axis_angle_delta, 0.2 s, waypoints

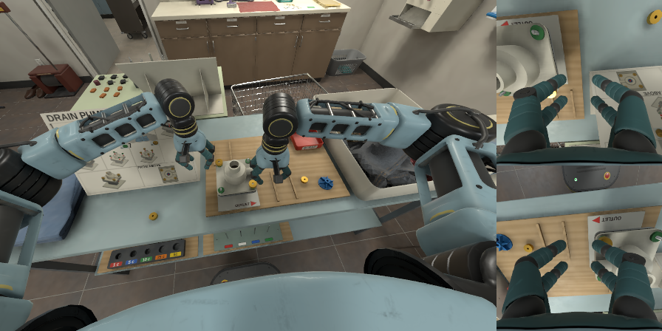R 381 -113 155, 1 -1 -100, 9 100 -1, 35, tips 19 -26 131, 19 26 131, -19 26 131, -19 -26 131. L 466 99 154, -1 1 -100, 9 100 1, 35, tips 19 26 131, 19 -26 131, -19 -26 131, -19 27 131. Base. Head -9 54. Camera 126 -11 584, 57 -9 -82, -15 -99 0

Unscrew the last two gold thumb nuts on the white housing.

right position: -1.5 4.4 -0.1; rotation: 0.34 0.29 -0.89 1.7; gripper: 3.5; thumb: 0.0 0.0 0.0; index: 0.0 0.1 0.0; middle: 0.0 -0.1 0.0; ring: 0.0 0.1 0.0
left position: 3.3 -5.2 0.0; rotation: -0.19 -0.69 -0.70 1.4; gripper: 3.6; thumb: 0.0 0.1 0.0; index: 0.0 0.0 0.0; middle: 0.0 0.0 0.0; ring: 0.0 0.0 0.0
